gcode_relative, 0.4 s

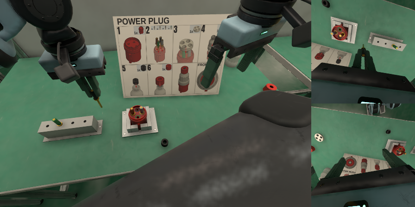R 313 -299 240, 0 0 -100, 0 100 0, 110. L 468 2 180, 0 0 -100, 34 94 0, 10. Camera 178 -35 453, 52 -28 -81, -48 -88 0

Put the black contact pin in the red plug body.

T2 G91 G1 X-18.6 Y-62.5 Z-1.4 A0.0 B0.0 C0.0 S0.4
